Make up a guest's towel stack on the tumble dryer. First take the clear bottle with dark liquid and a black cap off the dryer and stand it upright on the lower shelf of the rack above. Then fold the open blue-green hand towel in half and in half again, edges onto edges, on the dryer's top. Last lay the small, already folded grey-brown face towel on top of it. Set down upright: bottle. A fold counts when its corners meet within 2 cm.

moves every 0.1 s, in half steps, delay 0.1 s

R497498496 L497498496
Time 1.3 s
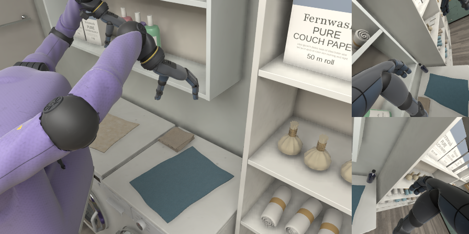C535 R497606421500600499600500505082t517489604i526592607m507592607e452573347 L446597504500600501400500495083t517511604i526408607m507408607e378600540

Lt500502499i500498499m500498499
Lt500508497i500492496m500492496
Lt499514492i500485491m500485491
Lt498516489i500484489m500484489
Lt499513489i500486489
Lm500492493
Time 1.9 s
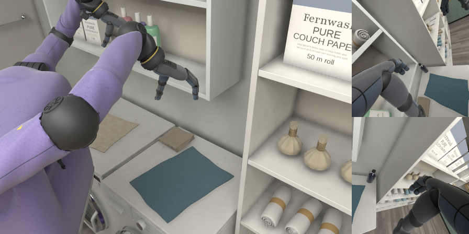C535 R497606421500600499600500505082t517489604i526592607m507592607e452573347 L446597504500600501400500495083t516523598i526395599m507395599e378600540

Lt500504496
Lt501502498
Lm500499499
hold
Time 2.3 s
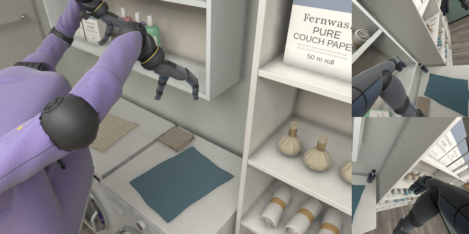C535 R497606421500600499600500505082t517489604i526592607m507592607e452573347 L446597504500600501400500495083t516531591i526387592m507387592e378600540

R495504497e500506502 L495502497e500506500
R495512497e500514502 L497510496e500514500
R497518496e500522502 L497518496e500520500
R497522496e500526502 L498522498e500526500
R497528496e500532502 L498528498e500532500
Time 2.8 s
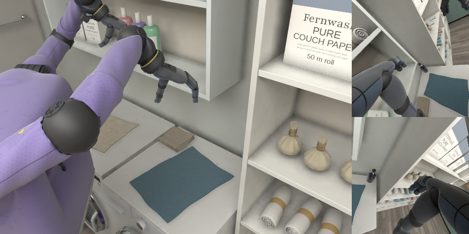C535 R496609421500600499600500505082t517489604i526592607m507592607e452576347 L446600504500600501400500495083t516531590i526387592m507387592e378603540

R497534496e500536502 L497536496e500538500
R497540496e500540502 L497540496e502544500
R497546496e502544502 L497544496e502548500
R497548496e504546501 L497548496e502552502
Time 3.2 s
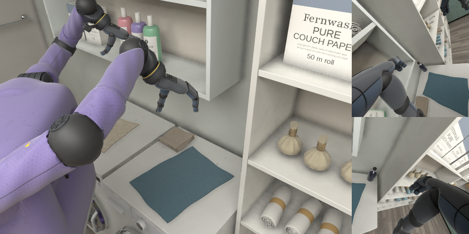C535 R497617421500600499600500505082t517489604i526592607m507592607e453583347 L446608504500600501400500495083t516531590i526387592m507387592e378612540

R497540496e504542501 L497540496e502546500
R497536496e502538502 L495534497e502540500
R497534496e502538502 L495534497e502538500
R497536496e502540502 L497538496e504540499
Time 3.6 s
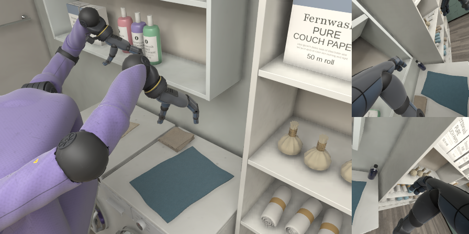C535 R497627421500600499600500505082t517489604i526592607m507592607e453593346 L446618504500600501400500495083t516531590i526387592m507387592e379622540

R498538498e502542502 L497538496e504542499
R498540498e504544501 L498538498e504544499
R497536496e504540501 L498536498e504540499
R497534496e502538502 L497534496e504538499
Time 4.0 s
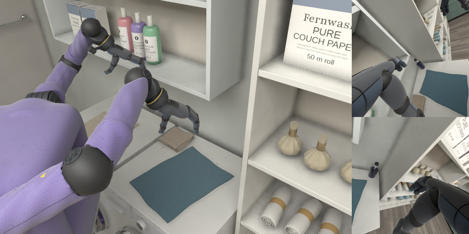C535 R497636421500600499600500505082t517489604i526592607m507592607e454602346 L446628504500600501400500495083t516531590i526387592m507387592e380632540

R497538496e504542501 L497538496e506542501
R497540496e504542501 L497536496e506542501
R497540496e504542501 L497538496e506544501
R498542498e506544501 L498542498e506548501
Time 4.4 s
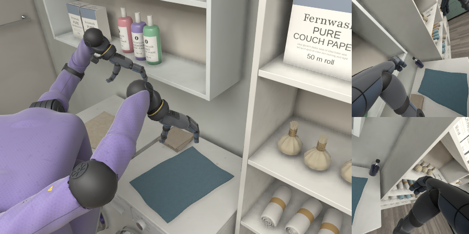C535 R497645421500600499600500505082t517489604i526592607m507592607e455610346 L447636504500600501400500495083t516531590i526387592m507387592e381641540

R498538498e506542501 L498540498e508546501
R497536496e506540501 L497536496e508542501
R497536496e506540501 L497536496e508542501
R497536496e506540501 L497536496e508542501
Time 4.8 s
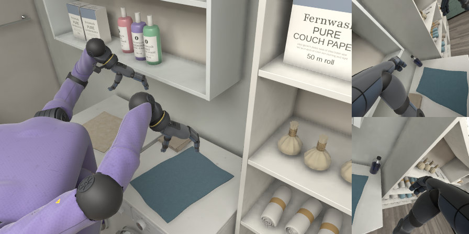C535 R497655421500600499600500505082t517489604i526592607m507592607e456619346 L447646504500600501400500495083t516531590i526387592m507387592e382652540

R498540498e506542501 L498540498e508546501
R498540498e508544501 L498540498e508546501
R498536498e508540501 L498536498e510542500
R497534496e508536501 L497534496e510542500
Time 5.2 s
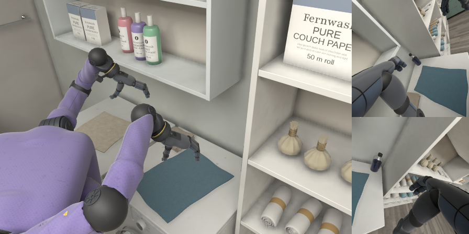C535 R497664421500600499600500505082t517489604i526592607m507592607e458629346 L447655504500600501400500495083t516531590i526387592m507387592e384662540

R497532496e506534501 L497532496e510538500
R497536496e508538501 L497534496e510540500
R497538496e508540501 L498534498e510542500
R498538498e510542500 L498536498e512546500
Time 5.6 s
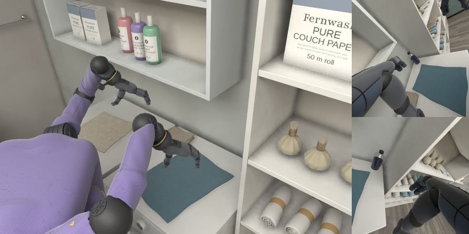C535 R497672421500600499600500505082t517489604i526592607m507592607e459636345 L447663504500600501400500495083t516531590i526387592m507387592e386672540

R498536498e511540502 L498536498e512544500
R497532496e508536501 L497534496e510540500
R497536496e510540500 L497538496e512544500
R497540496e512544500 L498538498e514546500
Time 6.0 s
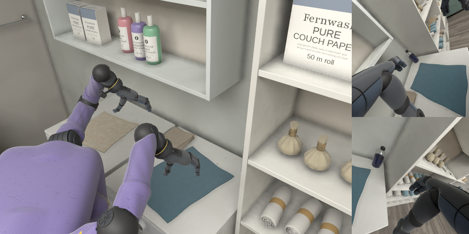C535 R497680421500600499600500505082t517489604i526592607m507592607e461645345 L447672504500600500400500495083t516531590i526387592m507387592e388682540

R498540498e512542500 L498538498e514546500
R498536498e512540502 L497536496e514544500
R497530496e510536500 L497532496e514540500
R497536496e512540500 L498536498e516546499
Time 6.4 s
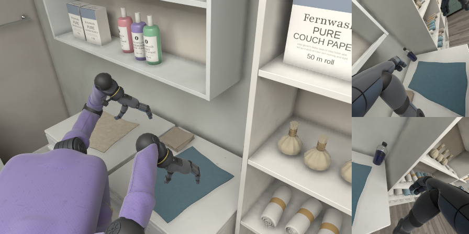C535 R497690421500600499600500505082t517489604i526592607m507592607e464654345 L447681504500600501400500495083t516531590i526387592m507387592e391692540

R497540496e514542502 L498538498e516548499
R498534498e512536502 L498532498e514540500
R496528499e511532502 L495528497e510534500
R495528497e510534500 L495530497e508536501
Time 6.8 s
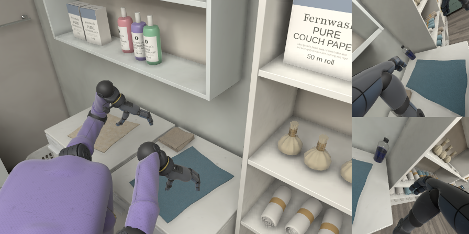C535 R497698421500600499600500505082t517489604i526592607m507592607e466662344 L447689504500600500400500495083t516531590i526387592m507387592e394702540

R497528496e512538502 L496530499e506532501
R497522496e511534502 L498522498e502524502
R496514499e508524501 L495514497
R494508499 L493508497
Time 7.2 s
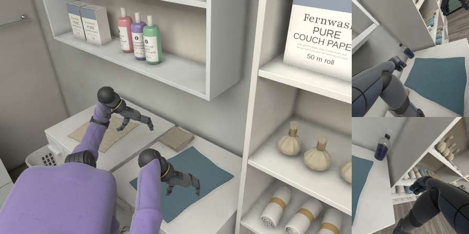C535 R497704421500600499600500505082t517489604i526592607m507592607e469669344 L447696504500600500400500495083t516531590i526387592m507387592e396710541

hold
R497502496
hold
hold
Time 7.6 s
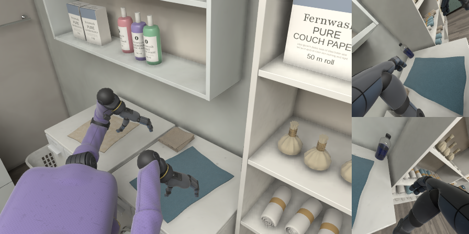C535 R496705421500600499600500505082t517489604i526592607m507592607e469670344 L446697504500600500400500495083t516531590i526387592m507387592e396711541

hold
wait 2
L502498498
L510498500500500498500
L517498503497502494500
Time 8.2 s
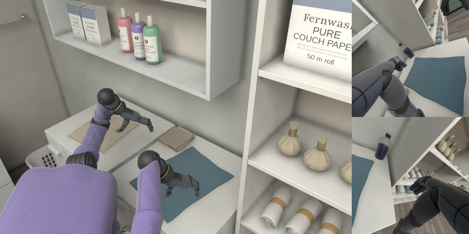C535 R496706421500600499600500505082t517489604i526592607m507592607e469670344 L446697504500600500400500495083t516531590i526387592m507387592e396711541

L523500504497502492500
L527502506497500492500
L536502508497500492500
L542502512496502490500e512518500
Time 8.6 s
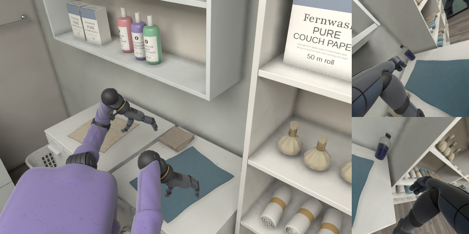C535 R497706421500600499600500505082t517489604i526592607m507592607e469670344 L452698505504600498400504496083t516531590i526387592m507387592e396713540

L549504513498502488500e516522499
L555506516498502486500e514522498
L557508517500502486500e514524498
L562514521502502486500e517524495
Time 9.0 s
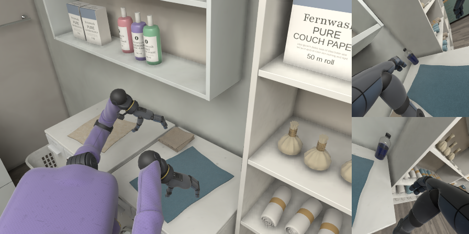C535 R497706421500600499600500505082t517489604i526592607m507592607e469671344 L464699509512599496401512497083t516531590i526387592m507387592e399717540

L570518521504502485500e519524495
L572520521506502485500e521524495
L576524520510502484500e523526494
L578528520514502484500e527526492
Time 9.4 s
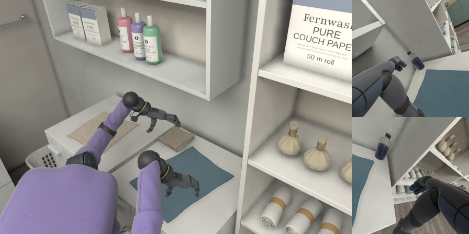C535 R496706421500600499600500505082t517489604i526592607m507592607e469671344 L479704514522597498402522499083t516531590i526387592m507387592e403721539

L578530518516504483500e529526489
L579534514520504485500e531524489
L580538509524504484500e534524486
L580538506528508485500e534522486
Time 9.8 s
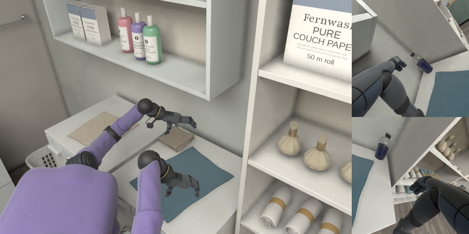C535 R496706421500600499600500505082t517489604i526592607m507592607e469671344 L498711519533594509406533505083t516531590i526387592m507387592e410726537

L577538500530510485500e534516486
L576538492532510487500e536518484
L573536486536512486500e540518482
L570534481540514486500e538516482
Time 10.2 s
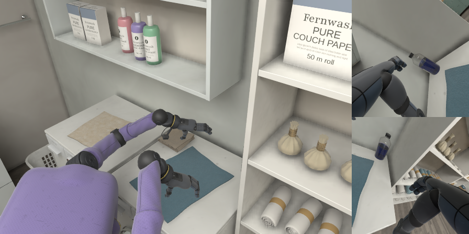C535 R497706421500600499600500505082t517489604i526592607m507592607e469671344 L516720520543586527410539520083t516531590i526387592m507387592e417730534

L565534476541514487500e538512482
L560528470541516487500e538510482
L555526465543518489500e536508482
L550526460543518489500e534504483
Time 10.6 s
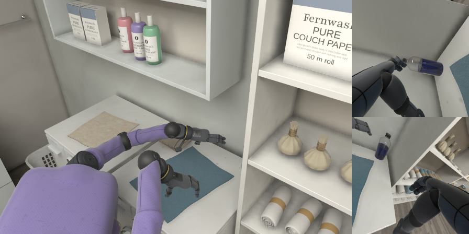C535 R497706421500600499600500505082t517489604i526592607m507592607e469671344 L532728515555570546417537542083t516531590i526387592m507387592e425733530

L546522458541518489500e531504481
L540518457539520490500e529504481
L536516456539520490500e528502483
L530514457537518490500e526502486
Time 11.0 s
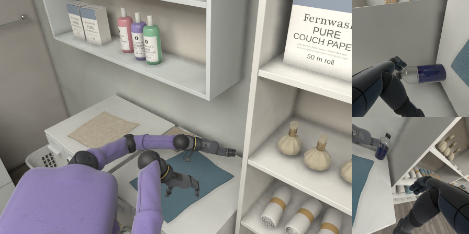C535 R496706421500600499600500505082t517489604i526592607m507592607e469671344 L543733507567549556427526564083t516531590i526387592m507387592e431733527

L526514457533518493500e524500486
L520512460529516493500e522498486
L514508463525514492500e518498487
L511506470521512495500e517500489
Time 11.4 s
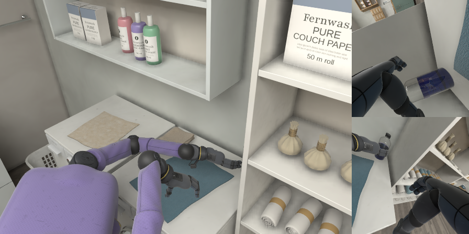C535 R497706421500600499600500505082t517489604i526592607m507592607e469671344 L550736498577530557438511578083t516531590i526387592m507387592e436733524

L510506476517510495500e515500490
L507504479514508496500
L502498486510506498500
L499498492
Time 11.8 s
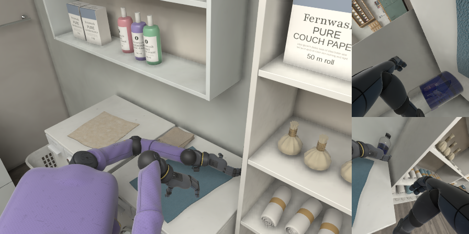C535 R497706421500600499600500505082t517489604i526592607m507592607e469671344 L553738492582519554445502583083t516531590i526387592m507387592e439733522

L500498498502500500500
hold
hold
hold
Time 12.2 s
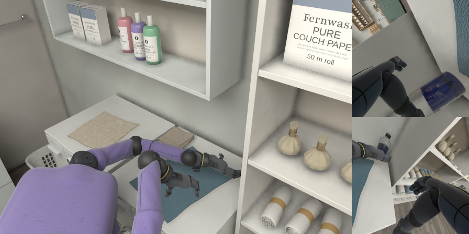C535 R497706421500600499600500505082t517489604i526592607m507592607e469671344 L553738492583518553446500584083t516531590i526387592m507387592e439733522

hold
hold
L495494497
L493492497
L495494497
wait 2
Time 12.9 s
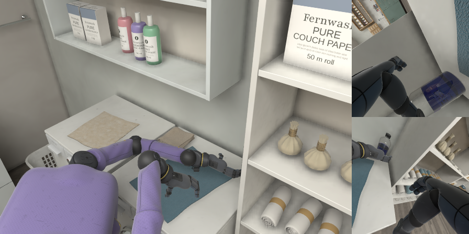C535 R496706421500600499600500505082t517489604i526592607m507592607e469671344 L552737492583518553446500584083t516531590i526387592m507387592e439732522

L502496500i500501501m500501501
L517500507t501494506i500512509m500512509
L533504517t500489509
L540506520i500510508m500510508
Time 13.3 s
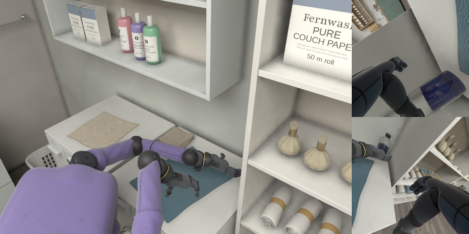C535 R496706421500600499600500505082t517489604i526592607m507592607e469671344 L555738493583518553446500584083t517529593i526392596m507392596e440732521

L542506520
L542506522500500498500t500498501i500504501m500502500
L542506522t500506496i500501500m500501500
L542506520t500501499
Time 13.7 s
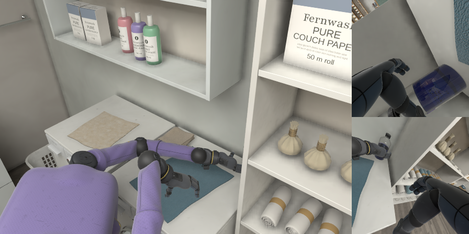C535 R497706421500600499600500505082t517489604i526592607m507592607e469671344 L565741498583517553446500584083t517520599i526400602m507400602e445731517

L542506520t500498501i500499500m500499500
L542506520t500490504i500508502m500504501
L537506518t501500500i500499500m500499500
L520500511t500498501i500501501m500500501
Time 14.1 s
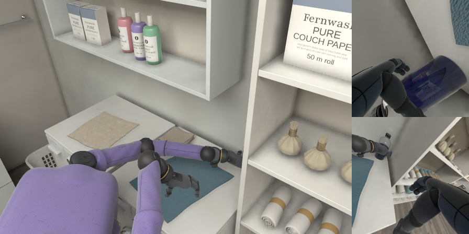C535 R497706421500600499600500505082t517489604i526592607m507592607e469671344 L575743503583517553446500584083t517518600i526402602m507402602e453728511

Lt500491503i500508502m500503501
L496496499t500501500i500499500m500499500
hold
Lt500501500i500501502m500501502
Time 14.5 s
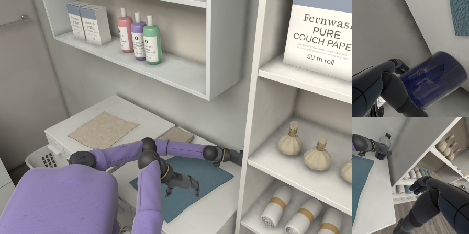C535 R496706421500600499600500505082t517489604i526592607m507592607e469671344 L577743505583517553446500584083t517515601i526403603m507403603e455725509

Lt500497502
Li500505503m500505503
Lt500497502i500505502m500505502
Lt500495503i500505502m500505502
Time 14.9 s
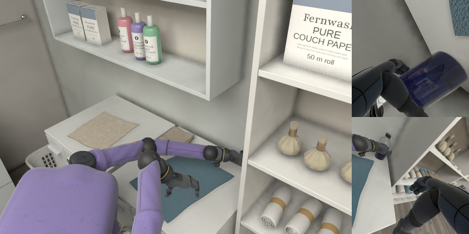C535 R497706421500600499600500505082t517489604i526592607m507592607e469671344 L577743504583517553446500584083t517515602i526405605m507405605e455726509

Lt500497501i500505501m500505501
Lt500499500
Li500505500m500505500
Li500505500m500505500
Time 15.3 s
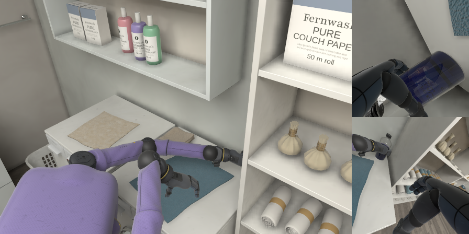C535 R496706421500600499600500505082t517489604i526592607m507592607e469671344 L577743505583517553446500584083t516514603i526411606m507411606e455726509

Li500505500m500505500
Li500505500m500505500
Li500505500m500505500
Li500505500m500501500
Lt500490504m500502500
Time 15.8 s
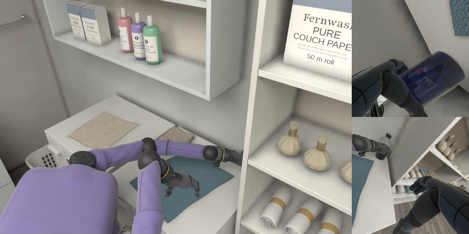C535 R497706421500600499600500505082t517489604i526592607m507592607e469671344 L577743504583517553446500584082t516515602i526417606m507417606e455726509

Lt500476506i500513500m500506500
Lt501464505i500522498m500512500
Lt501462503i500526497m500515500
Lt501464502i500529496m500518499
L497496496t500467501i500530496
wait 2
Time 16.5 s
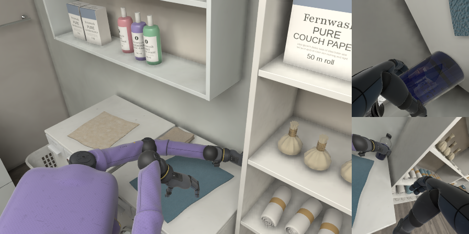C535 R497706421500600499600500505082t517489604i526592607m507592607e469671344 L577743504583517553446500584071t517505606i526418606m507417606e455725509

L485472492
L470448487
L448440476
L428452465t497469501m500518499
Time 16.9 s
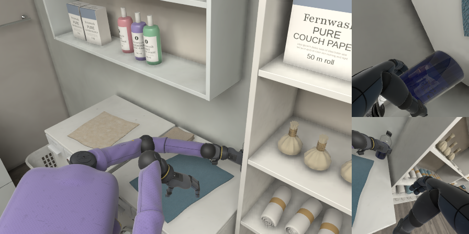C535 R497706421500600499600500505082t517489604i526592607m507592607e469671344 L573737503583517553446500584071t518504606i526418607m507418606e453724512

L415466461
L409472460
L406478458e453502536
L406476458
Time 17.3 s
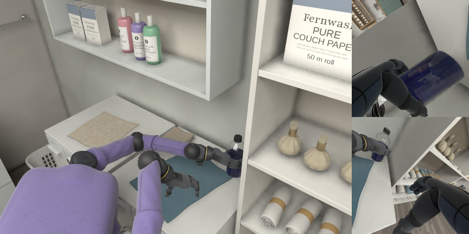C535 R497706421500600499600500505082t517489604i526592607m507592607e469671344 L554731495583517553446500584071t518505606i526418607m507418607e441727522

L406478458
L406480456
L406478458t496469501
L406478458
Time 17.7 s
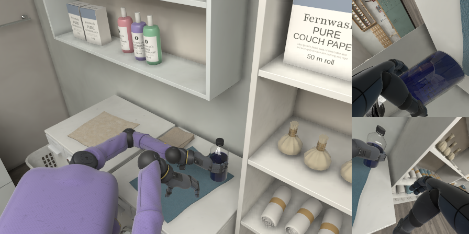C535 R497706421500600499600500505082t517489604i526592607m507592607e469671344 L534728486583517553446501584071t518505606i526418607m507418607e431726529

L408478458
L415480461500500502500
L446486476
L482492491t496469502
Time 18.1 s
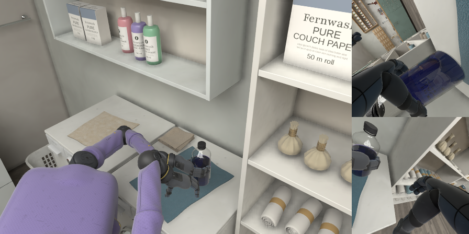C535 R496706421500600499600500505082t517489604i526592607m507592607e469671344 L515724478583518553446500584071t517505606i526418607m507418607e424725533

hold
hold
hold
L495494497
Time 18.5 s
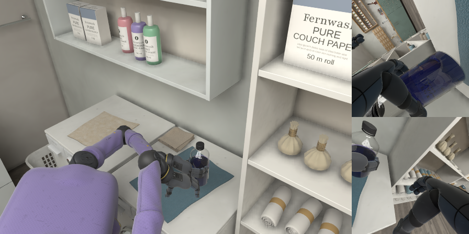C535 R497706421500600499600500505082t517489604i526592607m507592607e469671344 L515724477583518553446500584073t516507605i526418607m507418607e424724533

R496494499 L495492497t496468502i500528496
R495488497e496492501 L498486498e500494498
R495478497e494482501 L498476498502500498500e499488496
R495470497e492476501 L495466497e497484494
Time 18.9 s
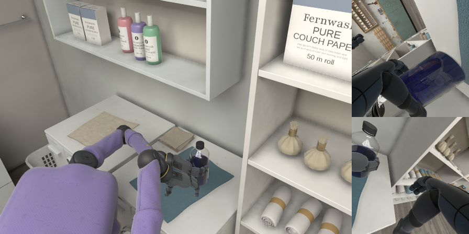C535 R496704421500600499600500505082t517489604i526592607m507592607e469670344 L515723477583518553446500584073t516507605i526418607m507418607e424724533

R496466499e490470502 L495460497e497480492
R498456498500500498500e486462502 L496452499e497472492
R495450497e486460502 L496448499e499470492
R497450496e486462502 L497446496e499470492
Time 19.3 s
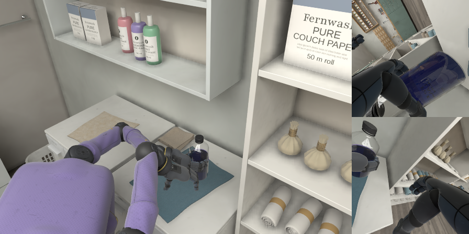C535 R496696421501600499600499505082t517489604i526592607m507592607e466662344 L514714477583517553446500584072t516506605i526418607m507418607e423719532

R498452498e488462502 L497450496t497470502e499468492
R498456498e488462502 L497454496e497466492
R497454496e488460502 L497452496e497464492
R497454496e490460502 L498452498e497464492
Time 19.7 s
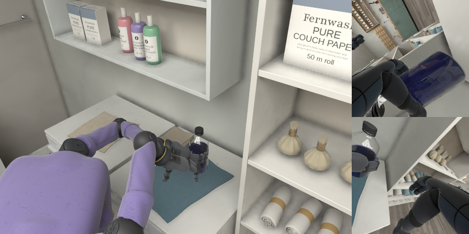C535 R496685421501600499600500505082t517489604i526592607m507592607e463653345 L514704477583517553446500584072t516506605i526419607m507419607e422711530

R497456496e490462502 L498452498e495464493
R498456498e490460504 L497452496e497462494
R498454498e488460504 L497452496e497462494
R497454496e490462504 L497452496e497464494
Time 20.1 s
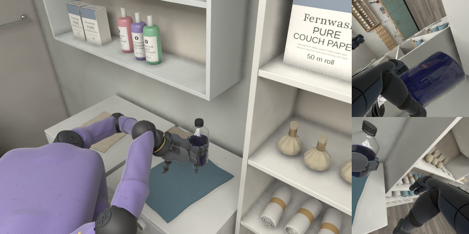C535 R496676421501600499600499505082t517489604i526592607m507592607e460643345 L514694477583517553446500584072t516506605i526419607m507419607e421702529

R497458496e492462501 L497454496e497464494
R496456499e490460504 L498454498e497464494
R496458499e492462503 L498456498e497464494
R497454496e492462503 L497452496e499462494
